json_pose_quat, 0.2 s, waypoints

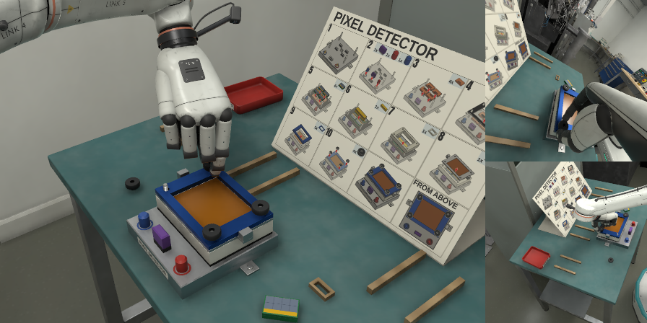R 578 -11 93, 0 0 -100, -51 -86 1, 8, tips 21 45 177, 22 88 178, 9 62 98, -14 57 87, -29 57 78. Base. Camera 68 -517 611, 61 52 -59, 64 -77 -2
{"arm": {"position": [0.578, -0.011, 0.093], "rotation": [0.002, 0.965, -0.262, -0.002], "gripper": 0.008, "thumb": [0.021, 0.045, 0.177], "index": [0.022, 0.088, 0.178], "middle": [0.009, 0.062, 0.098], "ring": [-0.014, 0.057, 0.087], "little": [-0.029, 0.057, 0.078]}, "base": [0.000, 0.000, 0.000]}

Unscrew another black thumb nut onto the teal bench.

{"arm": {"rotation": [-0.001, 0.989, -0.151, 0.001], "gripper": 0.000, "thumb": [0.022, 0.057, 0.174], "index": [0.023, 0.078, 0.175], "middle": [0.009, 0.062, 0.094], "ring": [-0.014, 0.058, 0.083], "little": [-0.029, 0.058, 0.075]}}
